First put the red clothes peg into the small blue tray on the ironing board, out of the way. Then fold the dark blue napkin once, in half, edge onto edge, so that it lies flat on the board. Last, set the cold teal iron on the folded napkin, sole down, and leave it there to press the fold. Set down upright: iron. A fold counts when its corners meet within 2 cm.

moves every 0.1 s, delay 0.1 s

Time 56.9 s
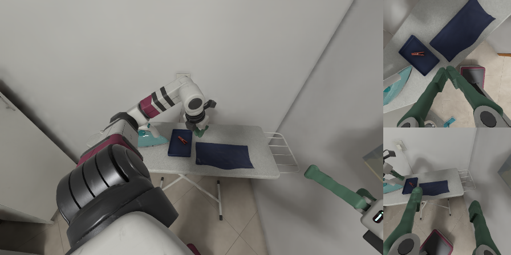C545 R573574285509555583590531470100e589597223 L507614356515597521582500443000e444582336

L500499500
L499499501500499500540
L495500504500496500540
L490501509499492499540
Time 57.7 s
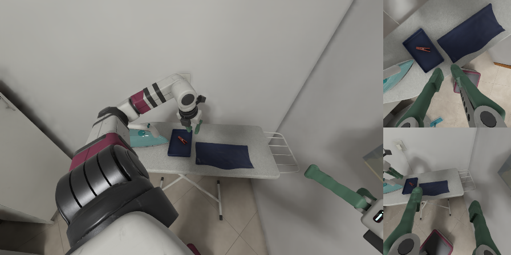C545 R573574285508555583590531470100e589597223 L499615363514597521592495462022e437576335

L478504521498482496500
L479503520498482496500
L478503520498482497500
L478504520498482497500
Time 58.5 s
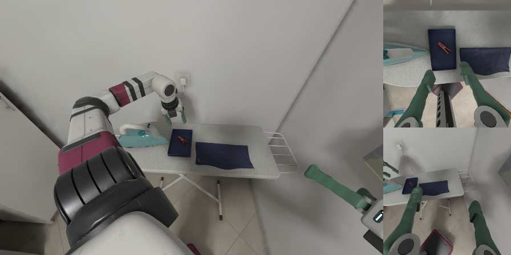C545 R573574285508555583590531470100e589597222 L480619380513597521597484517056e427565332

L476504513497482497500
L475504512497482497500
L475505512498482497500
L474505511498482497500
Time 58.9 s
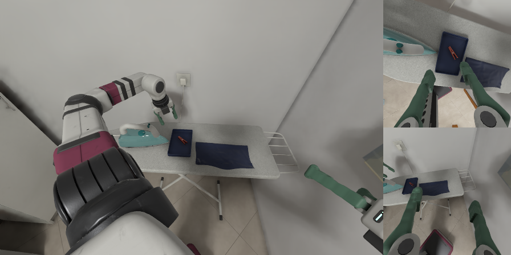C545 R573574285508555583590531470100e589597223 L469621386512597520587480544056e424562331

L474505509498483497500
L473505508498483497500
L473505507498482497500
L473505506498482497500
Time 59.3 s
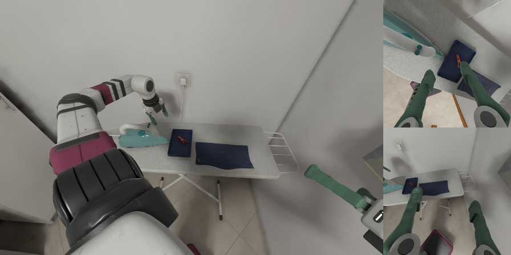C545 R573574285508555583590531470100e589597223 L457623391512597520571478566056e421561329

L472505504498482497500
L471505503498482497500
L471505503498482497500
L470505502498482497500
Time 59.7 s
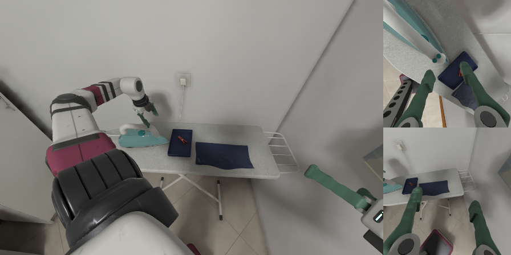C545 R573574285508555583590531470100e589597223 L443625393511597520546477586056e419560327

L470506500497482497500
L471505500497482496500
L472505500498483497500
L474505500498485498500
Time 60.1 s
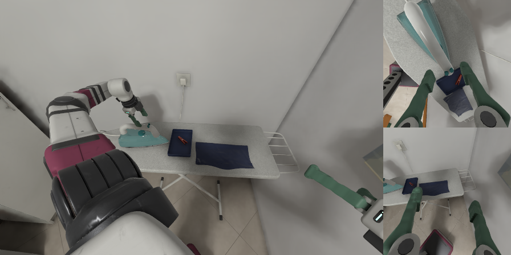C545 R573574285508555583590531470100e589597223 L432627393512598519523479595056e417560325

L480504500499488498500
L487503500499492499500
L494501500499496500500
L499500500
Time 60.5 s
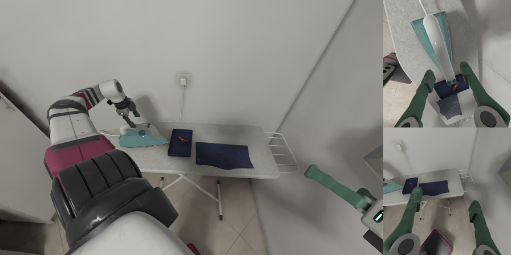C545 R573574285509555583590531470100e590597223 L424629393511598518507481598056e417562325

hold
hold
L502507501
L503515502
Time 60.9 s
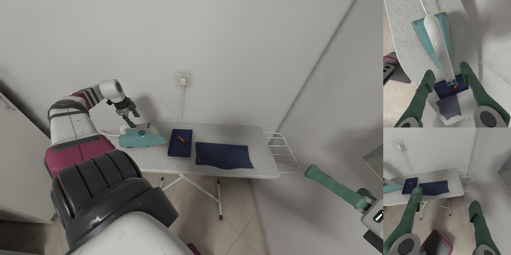C545 R573574285509555583590531470100e589597223 L424629393511598518507481598056e417563325

L503519503
L502519503
L502518503
L501517503501500500500
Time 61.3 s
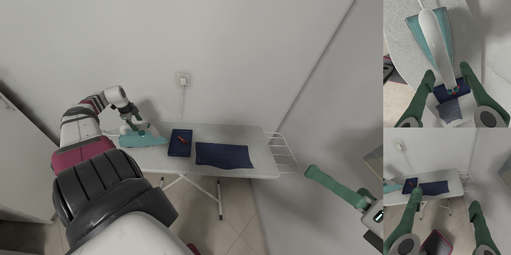C545 R573574285509555583590531470100e589597222 L425638394511598518507481598056e420569326

L501515503
L501513502500500500500
L501507501
L500502500
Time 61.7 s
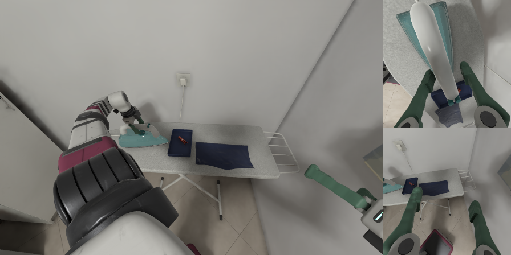C545 R573574285509555583590531470100e589597223 L426644395512598518507481598056e425575328

hold
L500499500500500500460
L500499500500500500460
L500500500500500500460
hold
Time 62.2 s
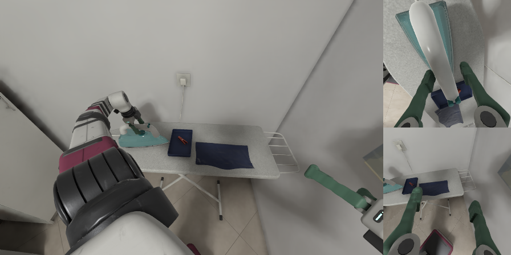C545 R573574285509555583590531470100e589597223 L426644395512598518507481598056e425575328

hold
L500500500500500500460
L500500500500500500460
L500500499500500500467
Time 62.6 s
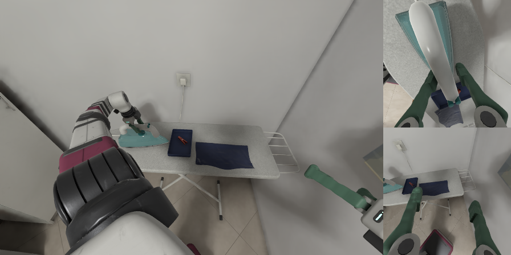C545 R573574285509555583590531470100e589597223 L425644395512598518507481598033e425575328

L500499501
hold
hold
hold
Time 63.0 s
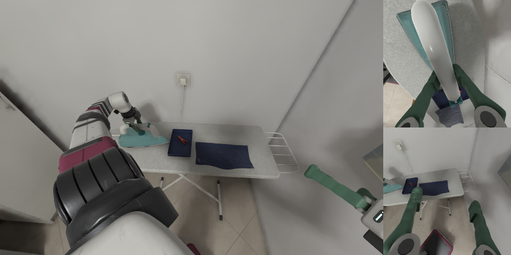C545 R573574285509555583590531470100e589597223 L426644395512598518507481598022e425575328

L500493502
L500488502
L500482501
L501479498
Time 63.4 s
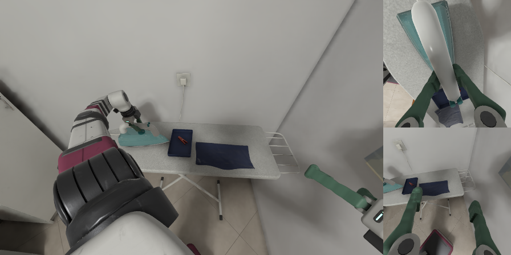C545 R573574284509555583590531470100e590597221 L426643395512598518507481598022e425574326

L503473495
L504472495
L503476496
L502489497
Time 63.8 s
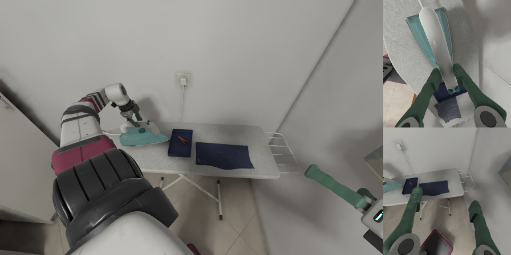C545 R573574285509555583590531470100e590597222 L426633395512598519507480598024e421568327

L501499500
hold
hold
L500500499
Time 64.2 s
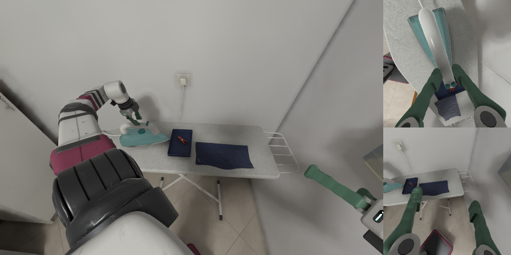C545 R573574285509555583590531470100e589597222 L427632395512598518507481598023e420566327

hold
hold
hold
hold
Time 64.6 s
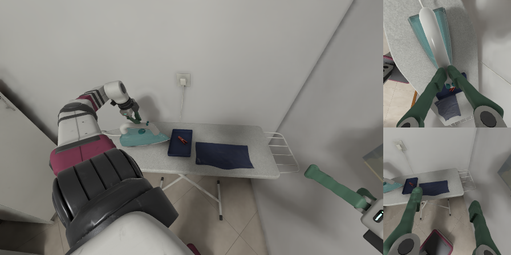C545 R573574285509555583590531470100e589597223 L427631395512598518507481598000e420566327

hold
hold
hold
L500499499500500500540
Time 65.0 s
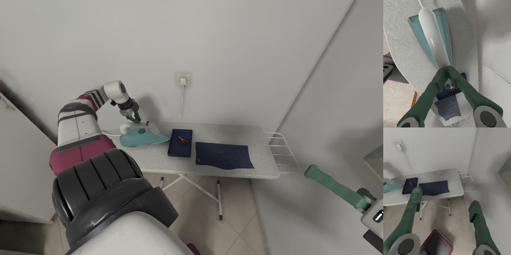C545 R573574285509555583590531470100e589597222 L427632395512598518507481598000e420566326

L500499499500500500540
L500500500500500500540
L500500501500500500540
L500500500500500500540
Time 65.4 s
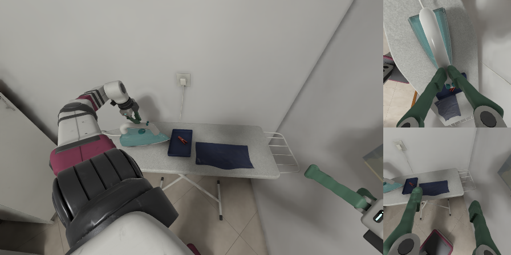C545 R573574285509555583590531470100e589597223 L426631395512598518507481598007e420566327

L501500500500500500540
L501500500500500500536
L500500499
hold
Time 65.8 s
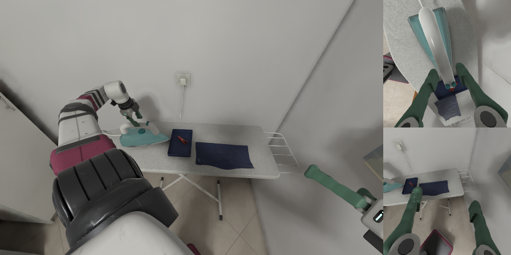C545 R573574285509555583590531470100e589597223 L427632395512598518507481598043e420566327

hold
hold
L496504500501500501500
L490509501501499503500
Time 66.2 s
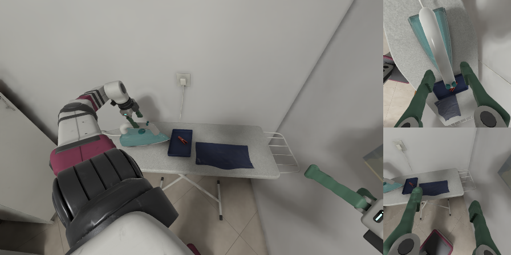C545 R573574285509555583590531470100e589597223 L426632395512598518507481598056e420566327

L488514501501498504500
L491517502501499503500
L494518503501499502500
L496517503
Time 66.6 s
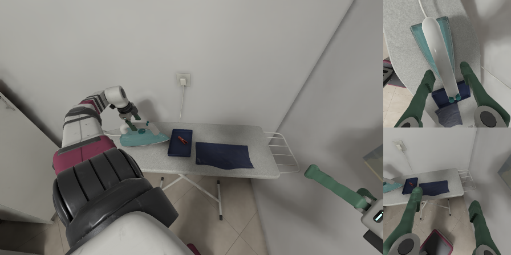C545 R573574285509555583590531470100e589597223 L422638396507598520506480598056e421570327

L498516503
L500514502
L501509501
L500503501
